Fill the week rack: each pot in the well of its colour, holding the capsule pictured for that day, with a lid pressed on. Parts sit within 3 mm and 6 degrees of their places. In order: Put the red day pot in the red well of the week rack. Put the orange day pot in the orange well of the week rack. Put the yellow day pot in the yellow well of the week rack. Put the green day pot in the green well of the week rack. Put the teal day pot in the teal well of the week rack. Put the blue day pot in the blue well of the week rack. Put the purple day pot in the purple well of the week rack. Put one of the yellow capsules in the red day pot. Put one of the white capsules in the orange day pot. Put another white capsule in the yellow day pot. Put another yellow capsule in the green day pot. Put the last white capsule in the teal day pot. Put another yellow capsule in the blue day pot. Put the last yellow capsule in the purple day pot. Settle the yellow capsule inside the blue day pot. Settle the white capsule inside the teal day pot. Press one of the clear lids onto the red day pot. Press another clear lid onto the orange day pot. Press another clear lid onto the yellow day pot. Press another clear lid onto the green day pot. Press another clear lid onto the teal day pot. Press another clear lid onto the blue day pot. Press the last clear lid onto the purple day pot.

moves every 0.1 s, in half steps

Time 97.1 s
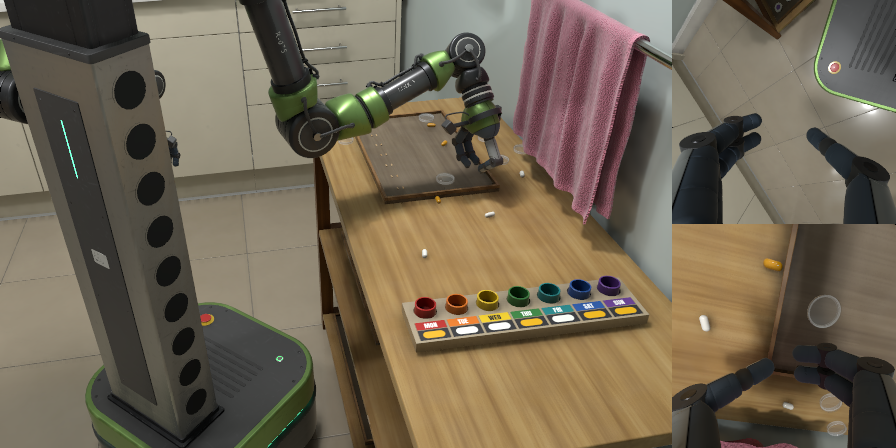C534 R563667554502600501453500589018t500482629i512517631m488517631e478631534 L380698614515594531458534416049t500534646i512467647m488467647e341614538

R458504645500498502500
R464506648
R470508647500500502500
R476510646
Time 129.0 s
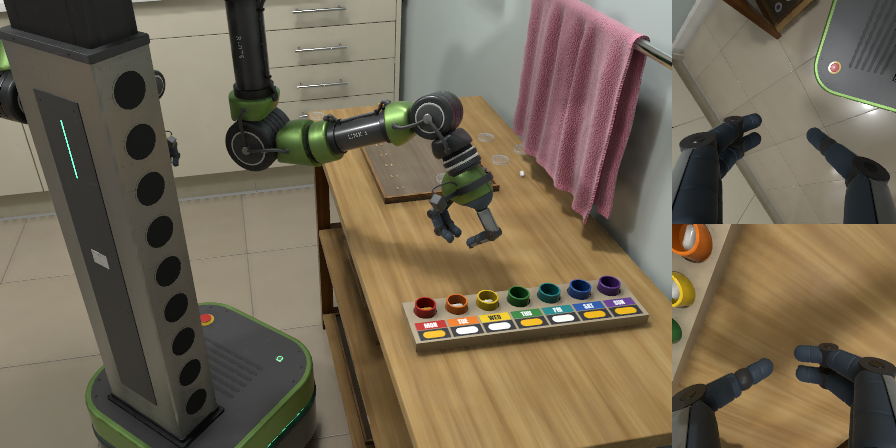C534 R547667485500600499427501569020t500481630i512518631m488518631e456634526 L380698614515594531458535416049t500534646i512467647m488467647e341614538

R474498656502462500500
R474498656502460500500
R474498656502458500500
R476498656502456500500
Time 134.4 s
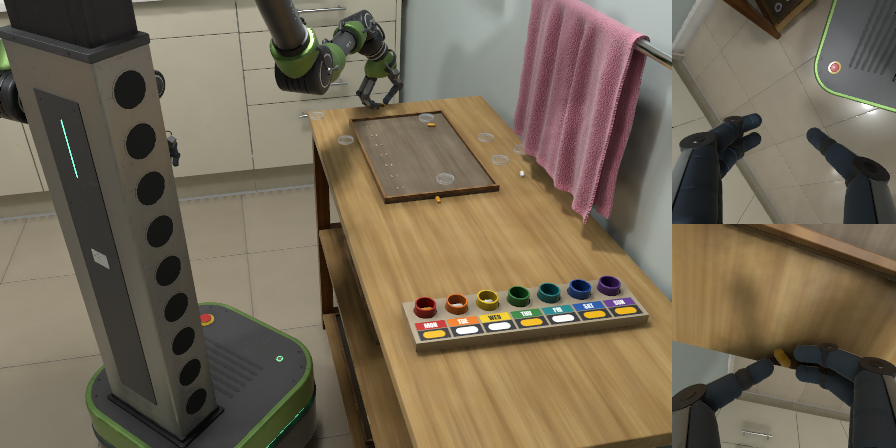C534 R520679664500600500415500448019t500482629i512517631m488518631e475618574 L379698614515594531458534416049t500534646i512467647m488467647e342614538

Rt500505501i500495500m500494500
Rt500504501i500495500m500494500
Rt500504501i500495500m500494500
Rt500505500i500495500m500494499
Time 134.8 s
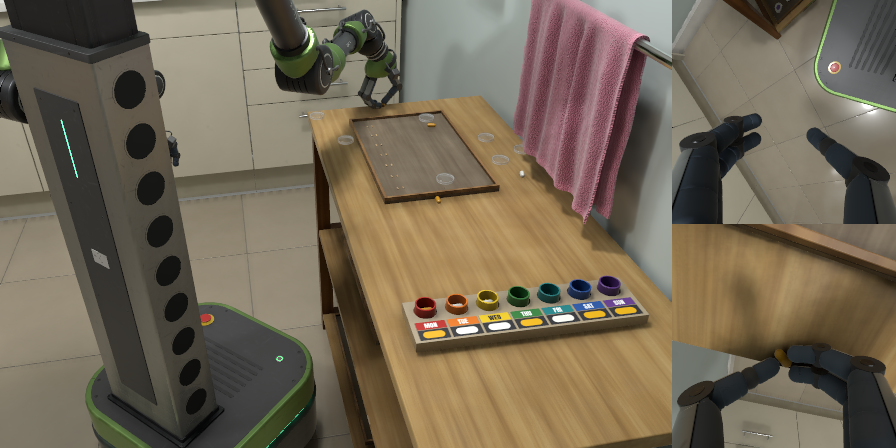C534 R520679664500600500415500448007t500487629i512512631m488511631e475618574 L379698614515594531458534416049t500534646i512467647m488467647e342614538

Rt500505500i500495500m500494499
Rt500505500i500495500
Rt500501499i500498498m500500499
hold
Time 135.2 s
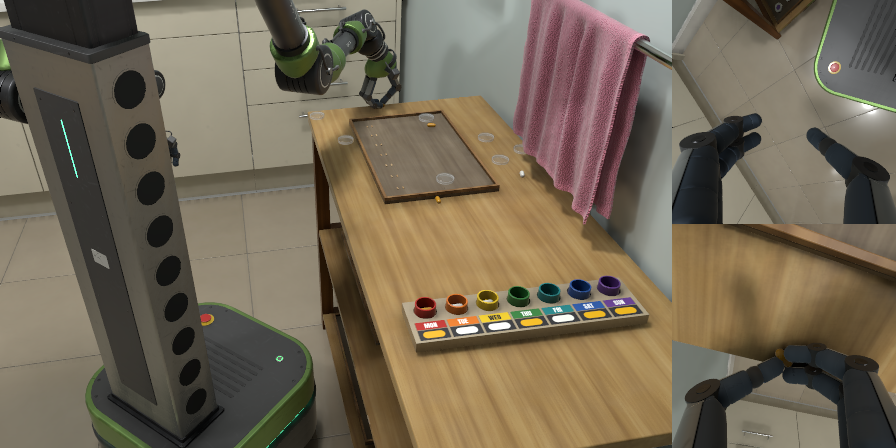C534 R520679664500600500415500448000t500491630i512509632m488505630e475618574 L379698614515594531458534416049t500534646i512467647m488467647e342614538

Rm500501500
R498498498
R498494498
R498490500
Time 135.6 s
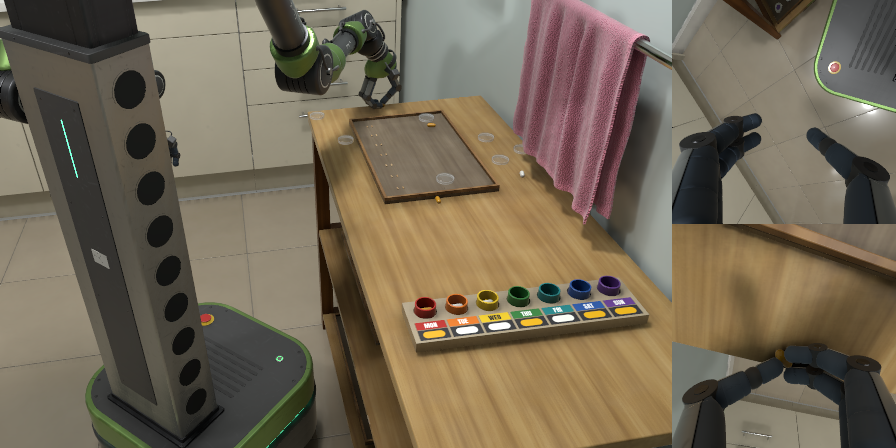C534 R520679664500600500415500448000t500491629i512509631m488506630e475618574 L380698614515594531458534416049t500534646i512467647m488467647e342614538

R500484500
R500476498500502500500
R501468492
R503458480500506500500
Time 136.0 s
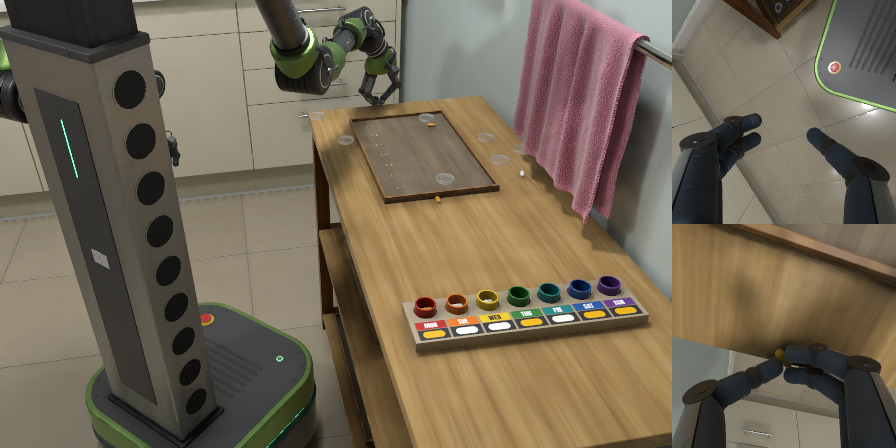C534 R520677664500600500414500448000t500491629i512509631m488506630e475618574 L379698614515594531458534416049t500534646i512467647m488467647e342614538

R508454463500510500500
R513454435500516500500
R519460408500520500500
R525470383500526500500
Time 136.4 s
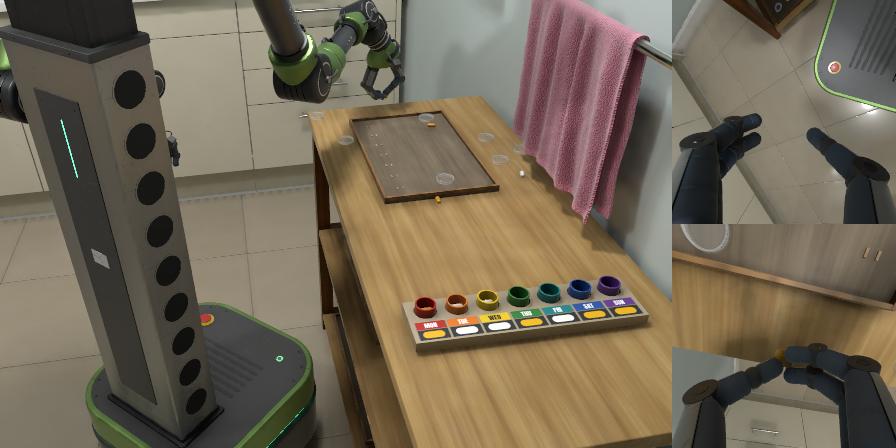C534 R521670657500600500411500454000t500491629i512509631m488506630e474622568 L379698614515594531458534416049t500534646i512467647m488467647e342614538

R528478365500530500500
R530484355500534500500
R531490349498538500500
R531492347498540500500
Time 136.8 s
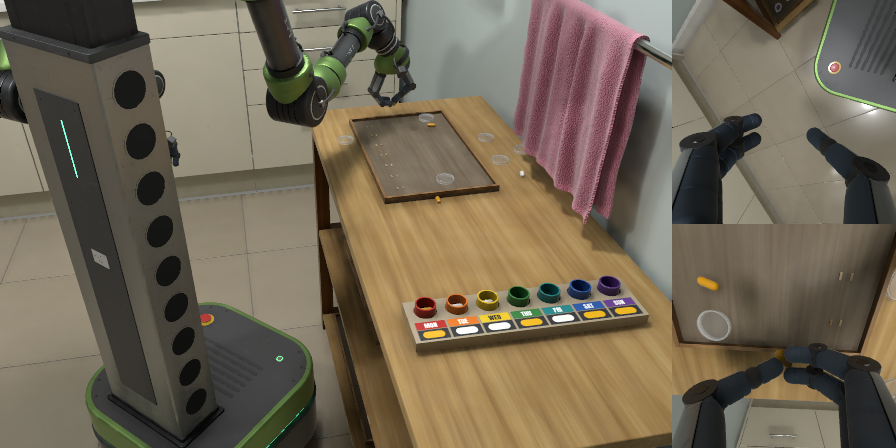C534 R525667639500600501406500467000t500491629i512509631m488506630e472628554 L380698614515594531458534416049t500534646i512467647m488467647e342614538

R533496345498542500500
R533496345498542500500
R533496347498544500500
R533496347498546500500
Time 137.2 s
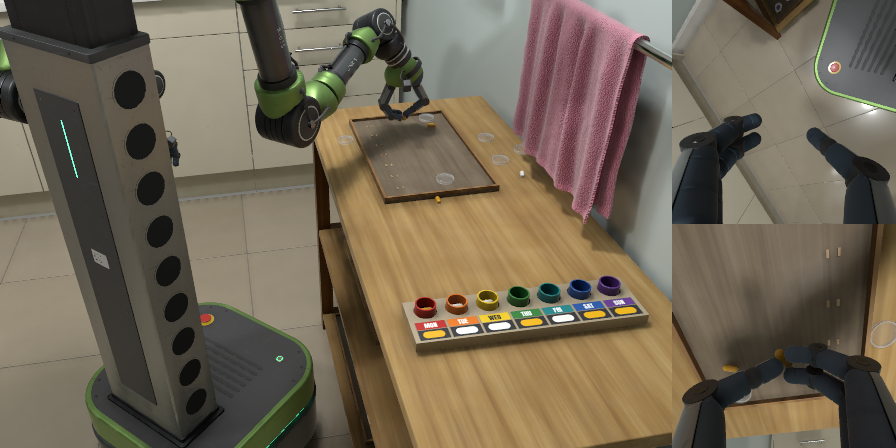C534 R531667613500600501400500491000t500491629i512509631m488506630e468632541 L380698614515594531458534416049t500534646i512467647m488467647e342614538

R533496349500550500500
R533498349500550500500
R533498349498552500500
R532498351498552500500
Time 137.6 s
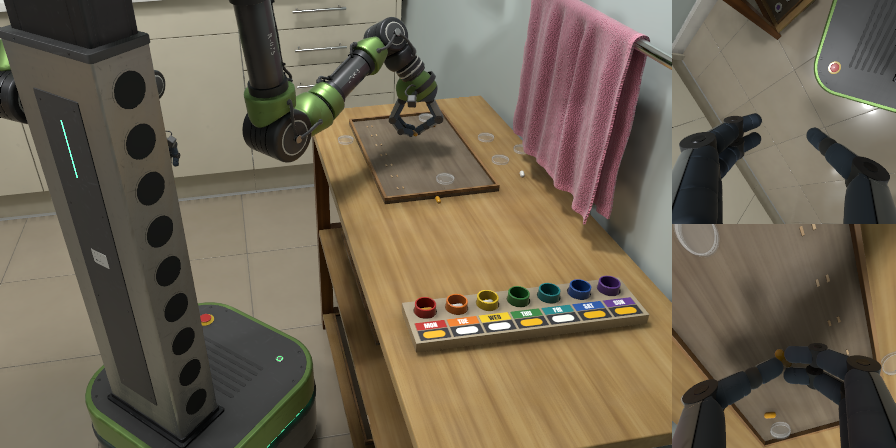C534 R537666590500600501401500517000t500491629i512509631m488506630e463633531 L380698614515594531458534416049t500534646i512467647m488467647e342614538

R532498355498554500500
R531498359498554500500
R531496363498554500500
R530498367498554500500
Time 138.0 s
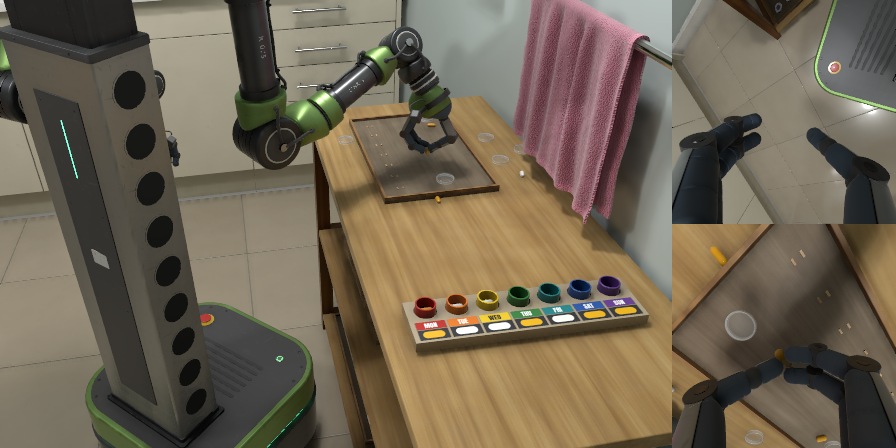C534 R541666571500600501409500541000t500491629i512509631m488506630e459634526 L380698614515594531458534416049t500534646i512467647m488467647e342614538

R530496369498554500500
R528498369498554500500
R528498369498554500500
R527498371498554500500
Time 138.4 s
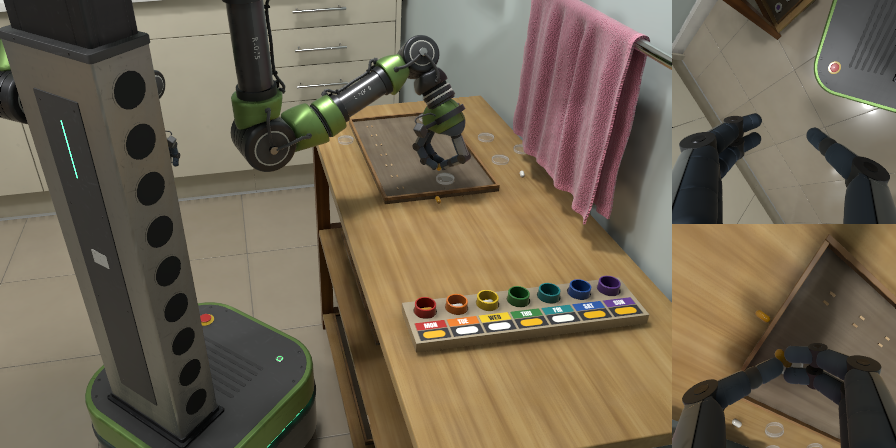C534 R545666551500600501424500565000t500491629i512509631m488506630e457634525 L380698614515594531458534416049t500534646i512467647m488467647e342614538

R527498371498552500500
R529500371498552500500
R528500369498552502500
R528500365498554502500
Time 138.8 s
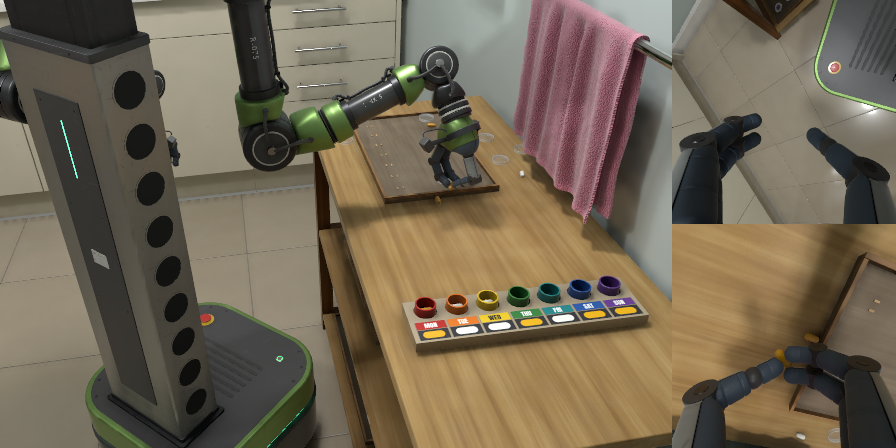C534 R550666528500600501447499585000t500491629i512509631m488506630e460634526 L380698614515594531458535416049t500534646i512467647m488467647e342614538

R529498363498554500500
R530500357498554500500
R532498355498554500500
R532498351498554500500
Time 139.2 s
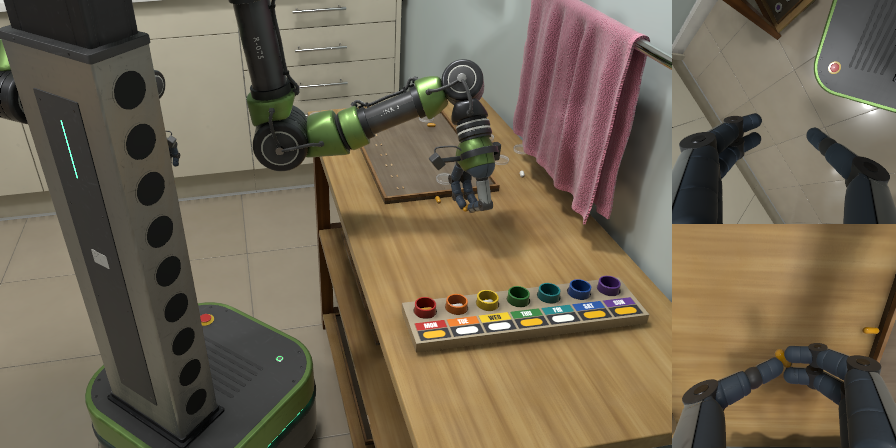C534 R555666507500600501473499596000t500491629i512509631m488506630e467633525 L380698614515594531458535416049t500534646i512467647m488467647e342614538

R535496350498552500500
R535496348498550500500
R533496347498548500500
R531496347498546500500
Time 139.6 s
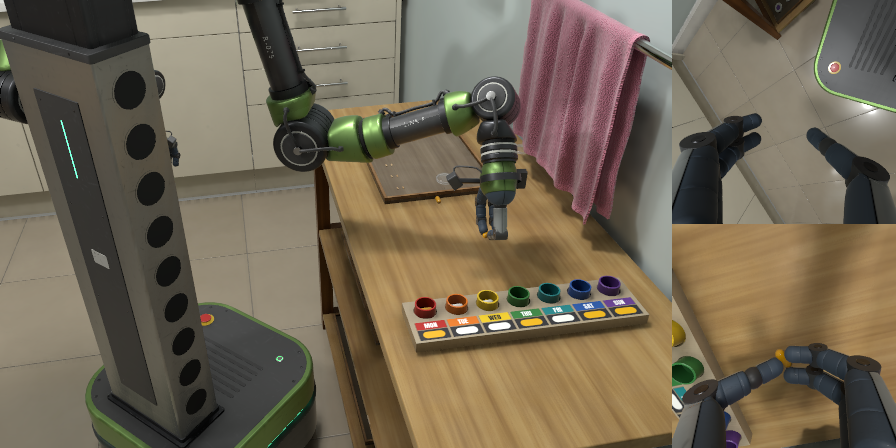C534 R560666484500600501500499600000t500491629i512509631m488506630e479631521 L380698614515594531458535416049t500534646i512467647m488467647e342614538

R530496351498544500500
R529496363498540500500
R526496379498534500500
R520496404498526500500
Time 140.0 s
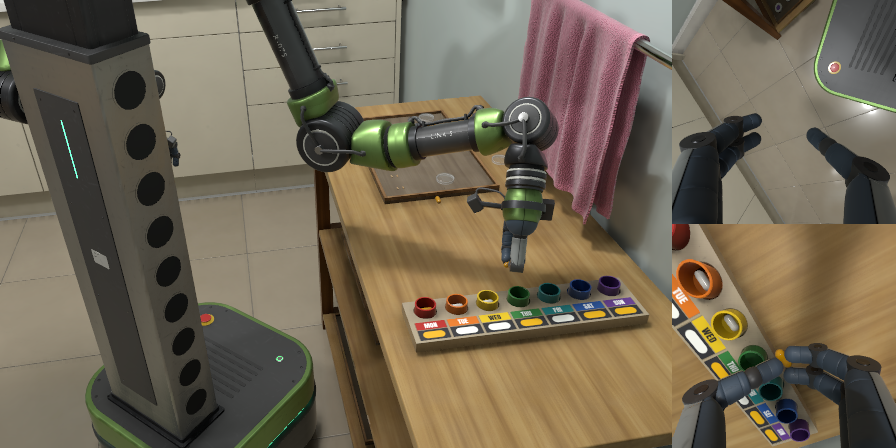C534 R565666463500600501522499598000t500491629i512509631m488506630e491627512 L380698613515594531458535416049t500534646i512467647m488467647e342614538

R514496429498520500500
R507498459
R504498478
hold
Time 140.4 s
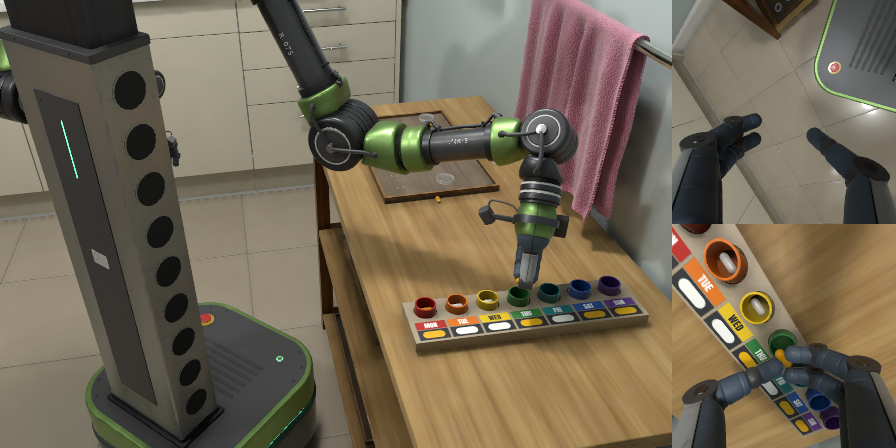C534 R567665454500600500530500595000t500491629i512509631m488506630e496624507 L380698613515594531458535416049t500534646i512467647m488467647e342614538

hold
hold
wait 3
R499498504
hold
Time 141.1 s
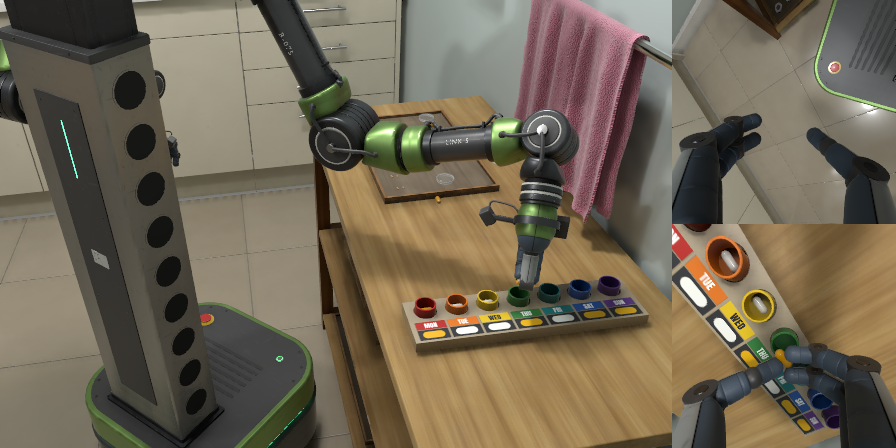C534 R567665453500600500530500595000t500491629i512509631m488506630e496624507 L380698613515594531458535416049t500534646i512467647m488467647e342614538

hold
R497498504
hold
R498498502
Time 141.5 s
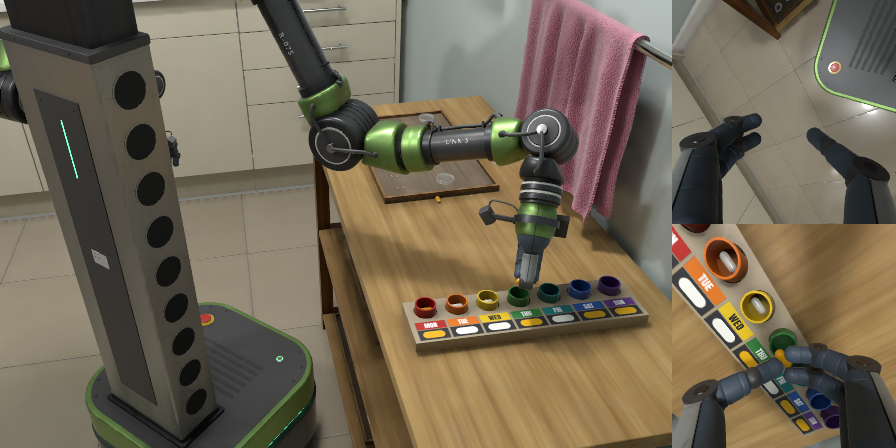C534 R567665454500600500530500595000t500491629i512509631m488506630e496624508 L380698613515594531458535416049t500534646i512467647m488467647e342614538

hold
R498500500
R496508499
R496518499
R496522499
R496520499
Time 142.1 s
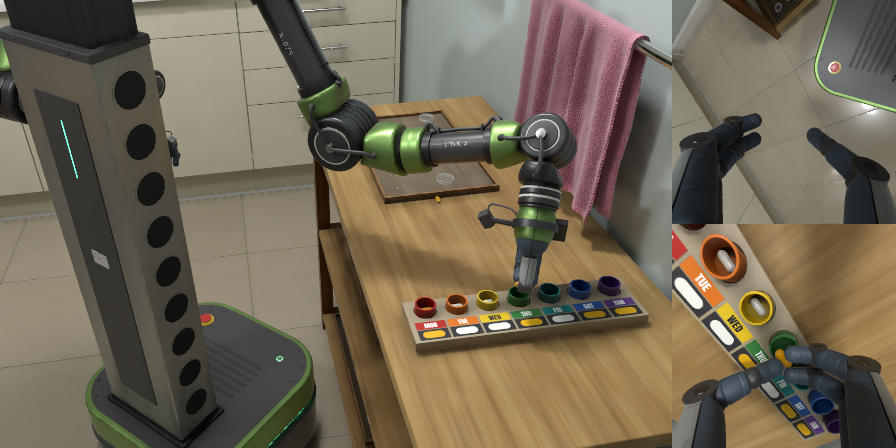C534 R567667454500600500530500595000t500491629i512509631m488506630e495624508 L380698613515594531458535416049t500534646i512467647m488467647e342614538

R498514500
R498510500
hold
hold
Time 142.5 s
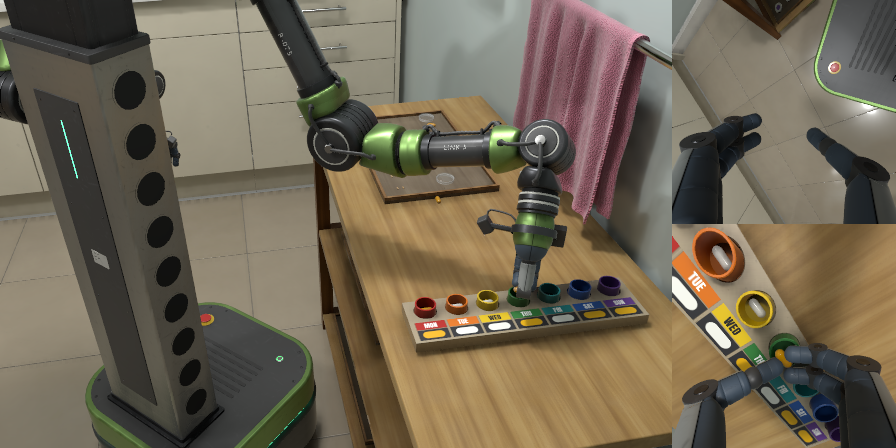C534 R567670454500600500530500595000t500491629i512509631m488506630e495624508 L380698613515594531458535416049t500534646i512467647m488467647e342614538

Ri500499500
Rt500499500i500501500m500501500
Rt500497500i500502500m500503500
Rt500497500i500503500
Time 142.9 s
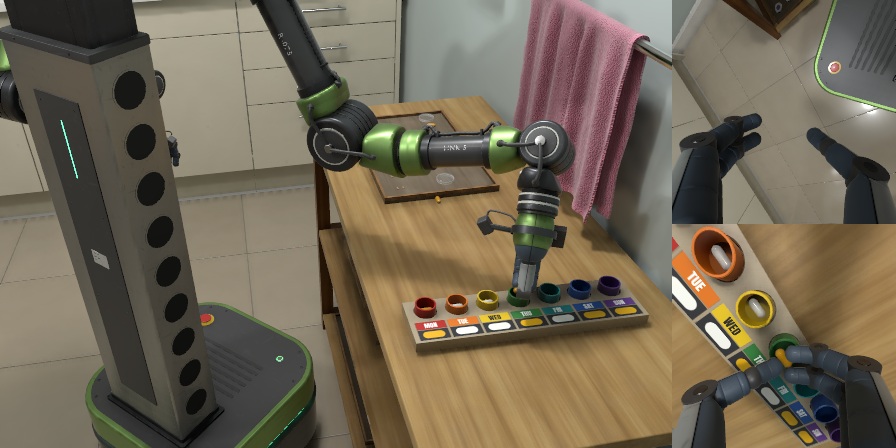C534 R567670454500600500530500595002t500489629i512510631m488507630e495624508 L380698613515594531458535416049t500534646i512467647m488467647e342614538

hold
Ri500501500m500503500
R500496502
R500492502t500496501i500503500m500506501
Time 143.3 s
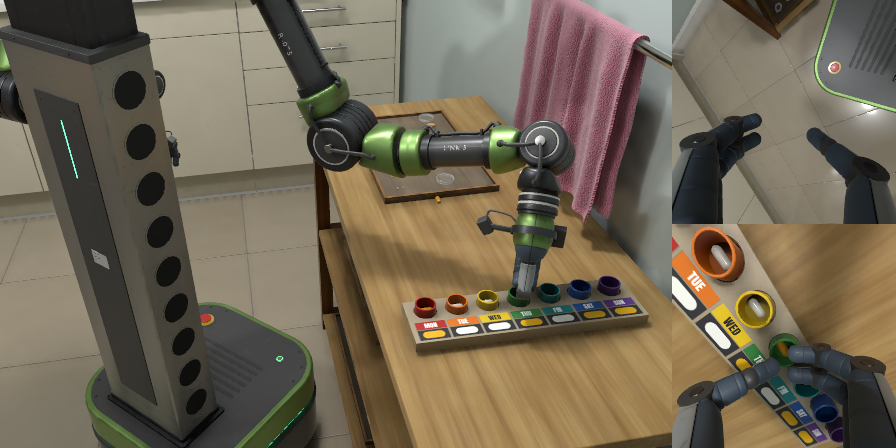C534 R567670454500600500530500595007t500487629i512512631m488510630e495624508 L380698613515594531458535416049t500534646i512467647m488467647e342614538

R500484502t500493501i500506500m500508501
R498480502m500506500
R498482502
hold
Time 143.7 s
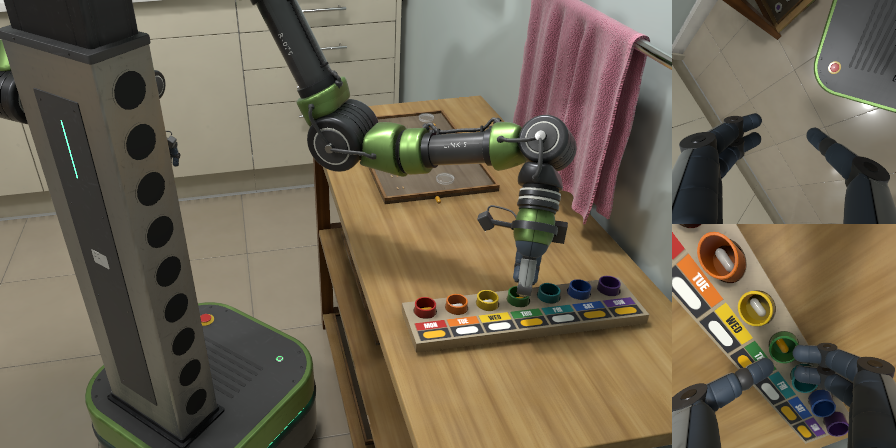C534 R567668454500600500530500595019t500481630i512517631m488517631e495624508 L380698613515594531458535416049t500534646i512467647m488467647e342614538

Rm500501500
hold
hold
R502498512500496500500
R505498529500492500500
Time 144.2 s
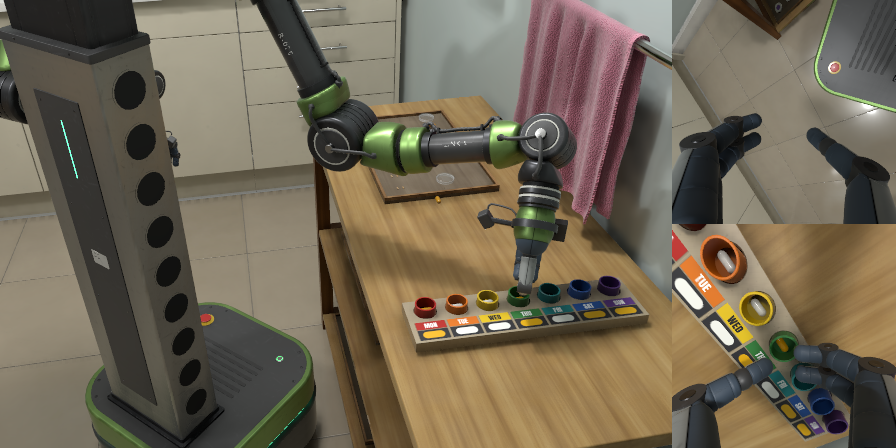C534 R567667454500600500530500595020t500481630i512518631m488518630e495624508 L380698613515594531458535416049t500534646i512467647m488467647e342614538

R511498557500486500500
R517498580500478500500
R525498607500470500500
R532496627500464500500
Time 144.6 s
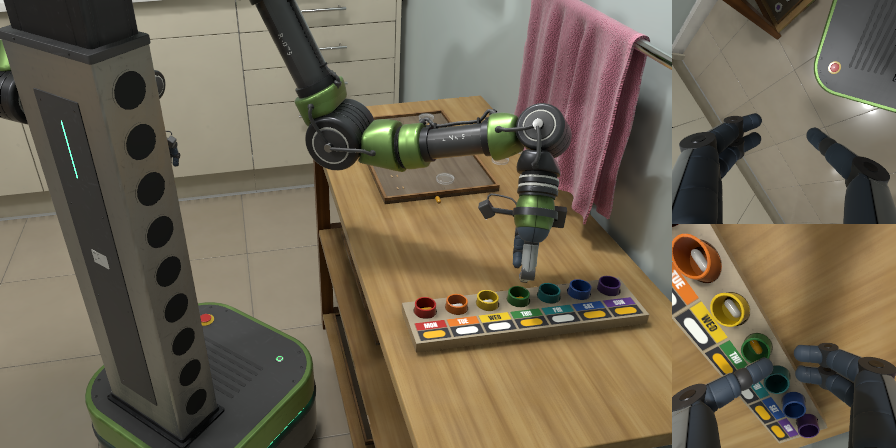C534 R568667462500600500523500597020t500481630i512518631m488518631e494625512 L380698613515594531458535416049t500534646i512467647m488467647e342614538

R536496640500460500500
R535498646500458500500
R535498648500458500500
R533498647502458500500
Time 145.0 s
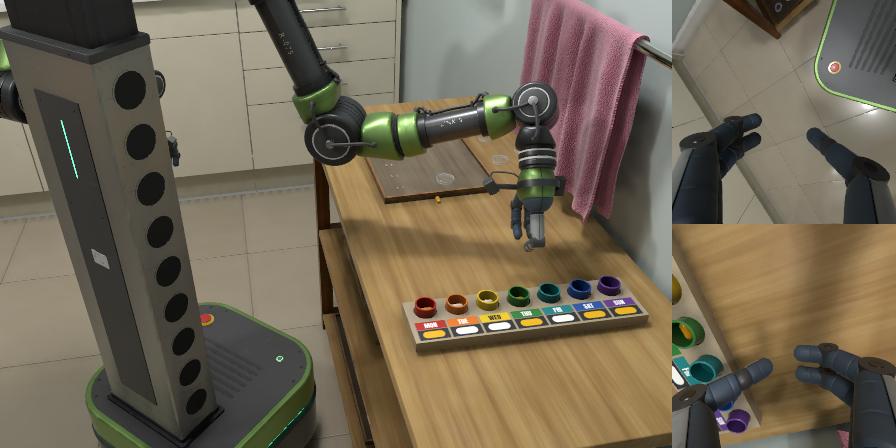C534 R574667482500600499502501600020t500481630i512518631m488518631e492627519 L380698614515594531458534416049t500534646i512467647m488467647e342614538

R533498645502458500500
R535498646502458498500
R535498648502456498500
R535498648500456498500
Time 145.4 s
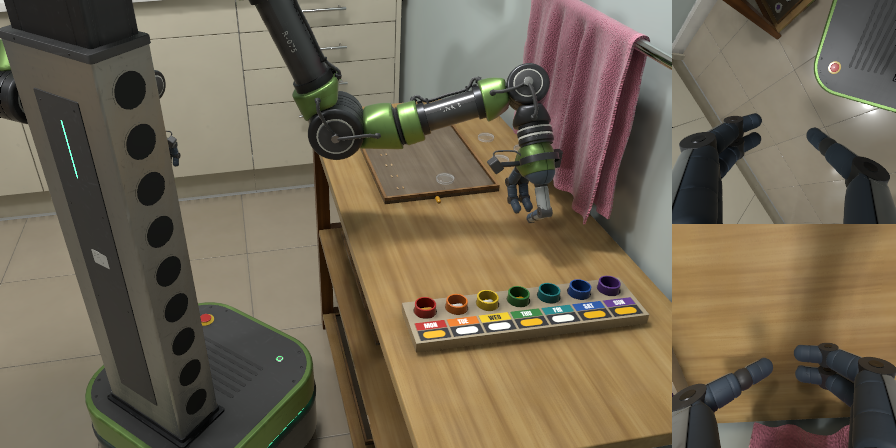C534 R580667507500600499477501597020t500481630i512518631m488518631e492627525 L380698614515594531458534416049t500534646i512467647m488467647e341614538

R534498650500458498500
R534500650500458500500
R534502650502460500500
R534504650502460500500
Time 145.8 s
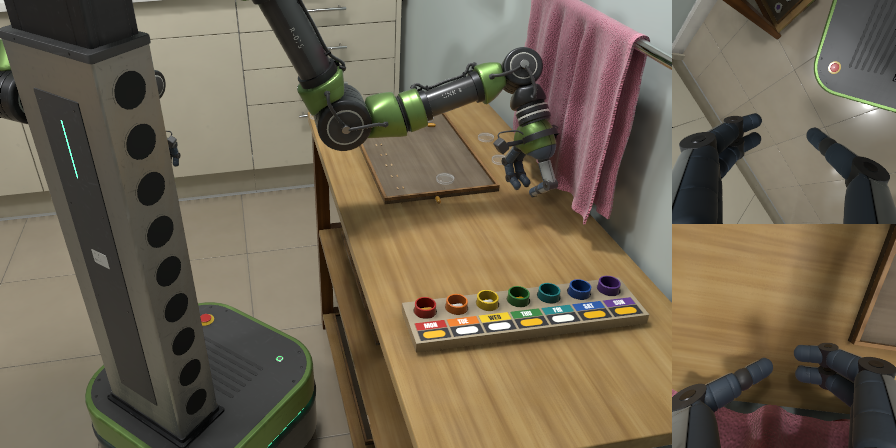C534 R585667527500600499459501591020t500481630i512518631m488518631e495626532 L380698614515594531458534416049t500534646i512467647m488467647e341614538

R534508650502462500500
R533514647502462498500
R531518635502466498500
R527520618502470498500
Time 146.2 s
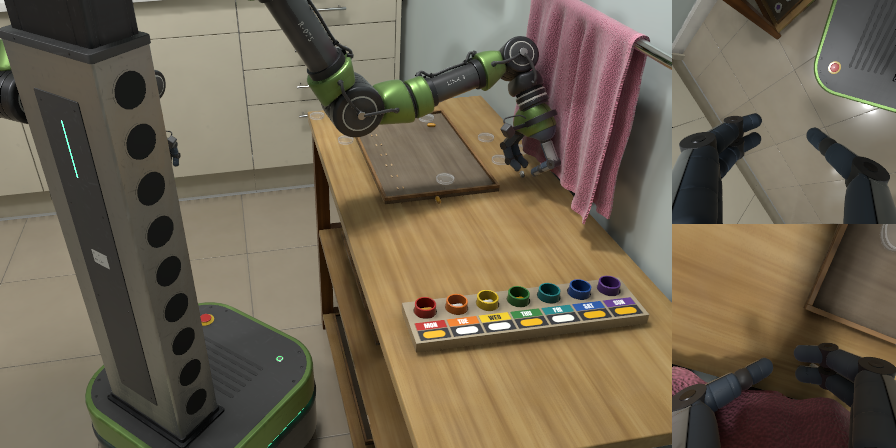C534 R591669550500600499441501581020t500481630i512518631m488518631e500623540 L380698614515594531458534416049t500534646i512467647m488467647e342614538

R519520592500478498500
R513516567500484500500
R506510539
hold
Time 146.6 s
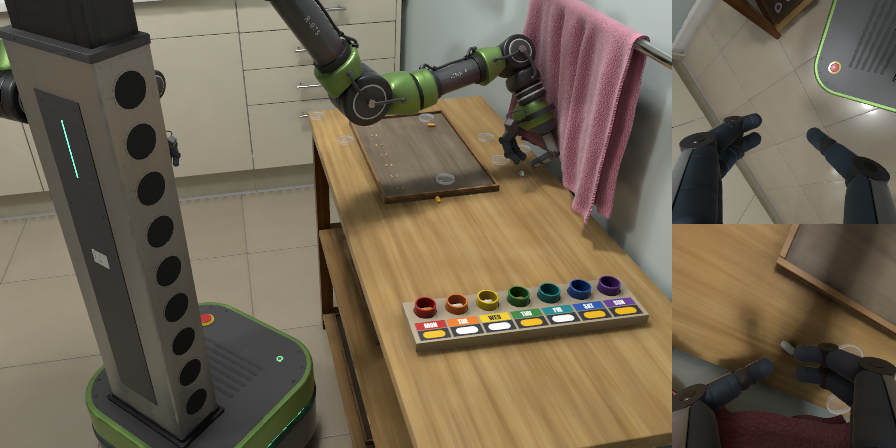C534 R594672565500600499432501573020t500481630i512518631m488518631e503620545 L380698614515594531458534416049t500534646i512467647m488467647e342614538

R499500506502498498500
hold
R498498500
hold
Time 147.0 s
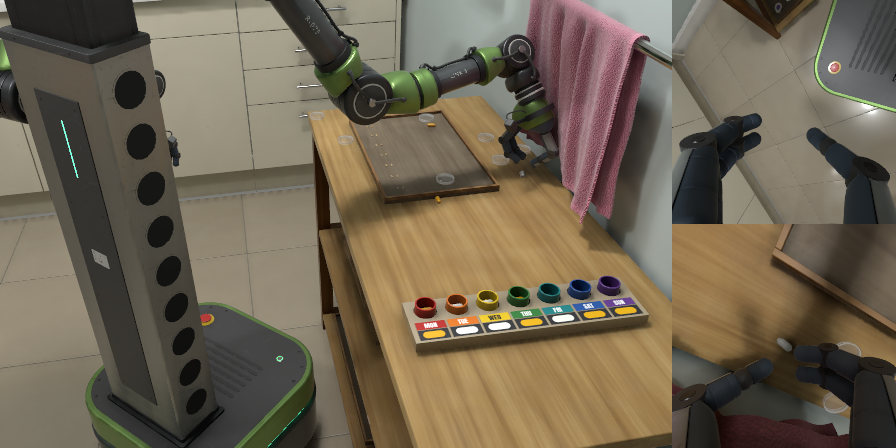C534 R595672566500600500431500572020t500481630i512518631m488518631e503620545 L380698614515594531458534416049t500534646i512467647m488467647e342614538

hold
hold
hold
R496498497
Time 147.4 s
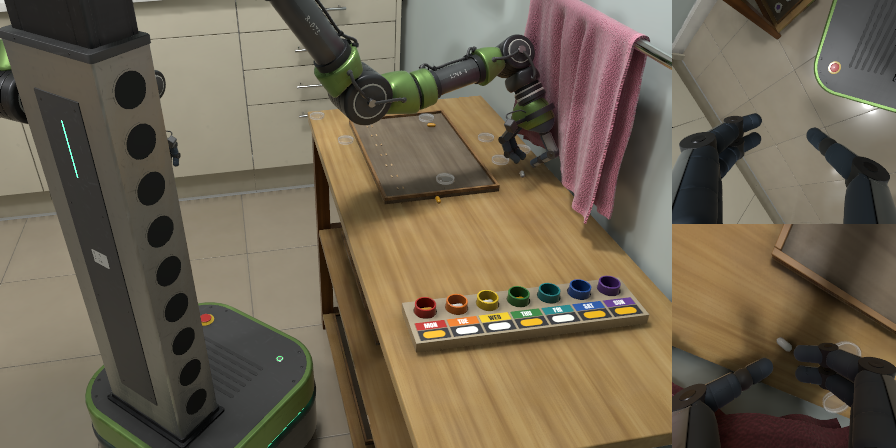C534 R595672566500600500431500572020t500481630i512518631m488518631e503620545 L380698614515594531458534416049t500534646i512467647m488467647e342614538

hold
hold
hold
hold
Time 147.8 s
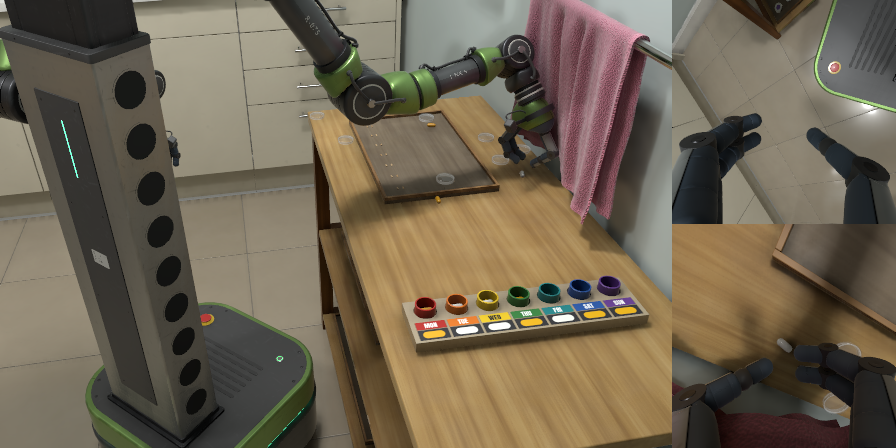C534 R594672565500600500431500572020t500481630i512518631m488518631e503620545 L380698614515594531458534416049t500534646i512467647m488467647e342614538

hold
hold
hold
hold
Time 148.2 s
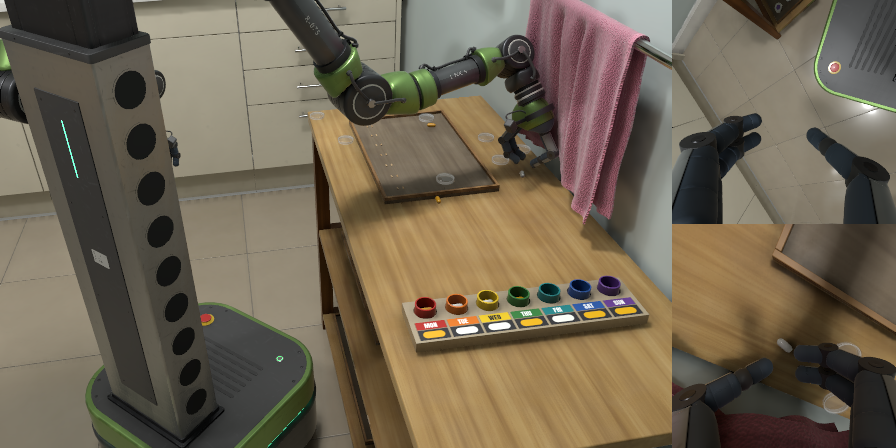C534 R594672565500600500431500572020t500481630i512518631m488518631e503620545 L380698614515594531458534416049t500534646i512467647m488467647e342614538

hold
hold
hold
hold
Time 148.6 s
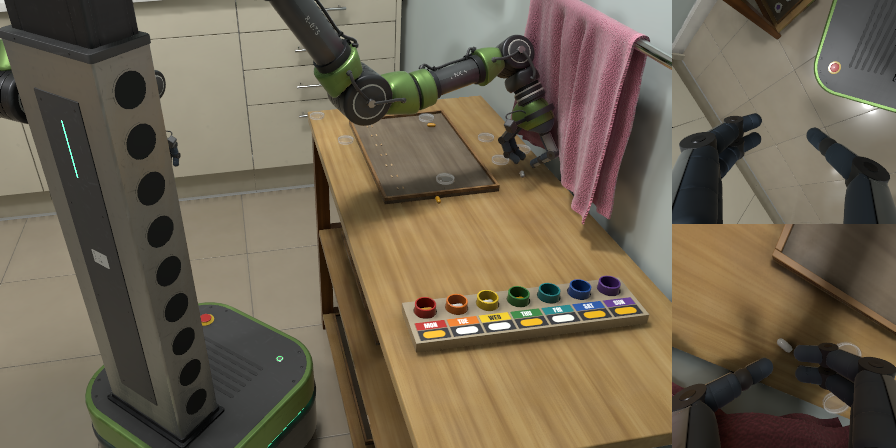C534 R594672565500600500431500572020t500481630i512518631m488518631e503620545 L380698614515594531458534416049t500534646i512467647m488467647e342614538

hold
hold
R498512500500496500500
R496526501500494500500
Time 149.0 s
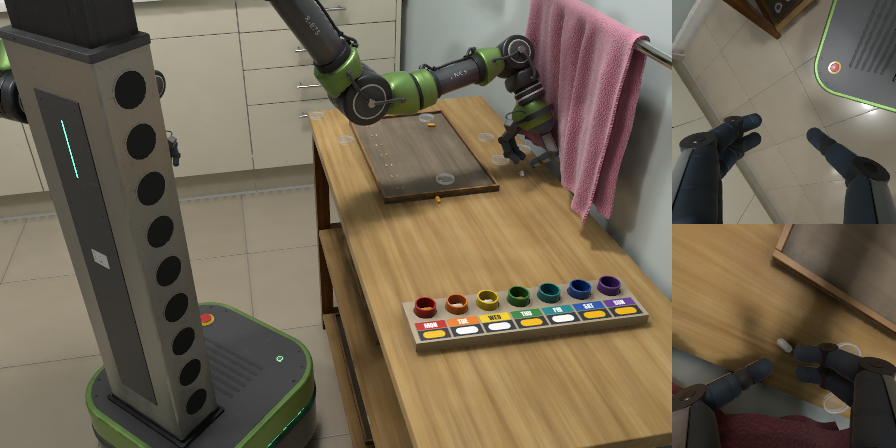C534 R594672565500600500431500572020t500481630i512518631m488518631e503620545 L380698614515594531458534416049t500534646i512467647m488467647e342614538

R496536501500494500500
R496536501
R496528501
R496520499
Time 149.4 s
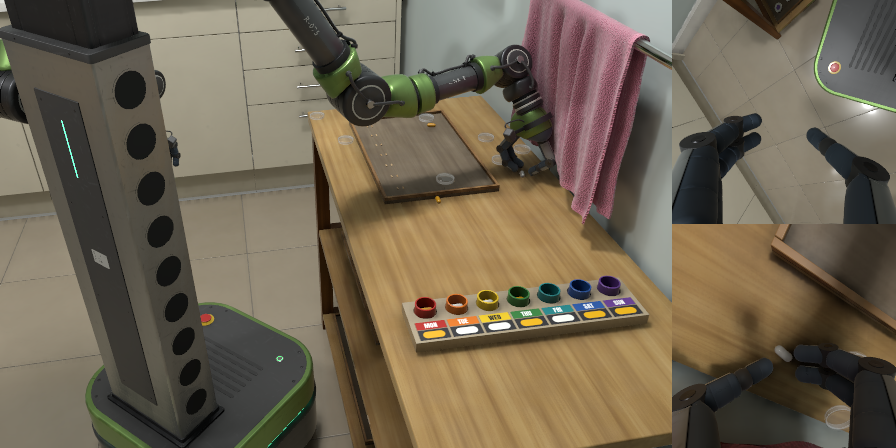C534 R594678566500600500429500570020t500481630i512518631m488518631e502620544 L380698614515594531458534416049t500534646i512467647m488467647e342614538

hold
R498504500
hold
Rt500504500i500495500m500496500
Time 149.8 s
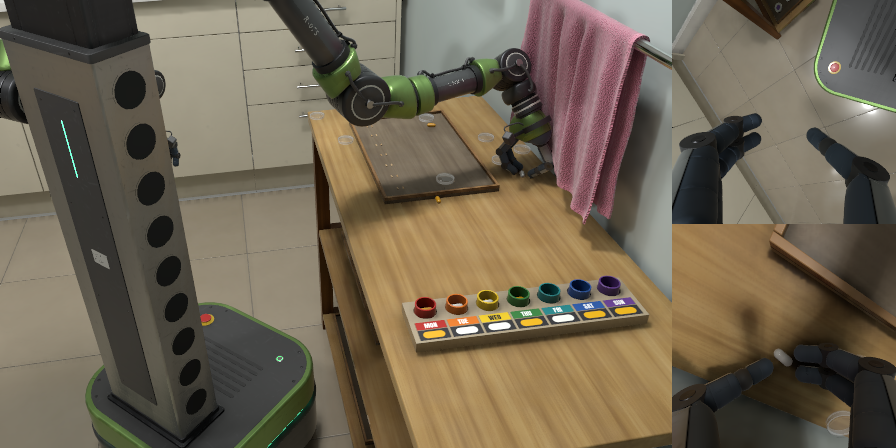C534 R594679566500600500429500570020t500481629i512518631m488518631e502620544 L380698614515594531458534416049t500534646i512467647m488467647e342614538

Rt500505500m500495500
Rt500505500i500495500m500495500
Rt500505500i500494499m500495500
Rt500504500m500495500
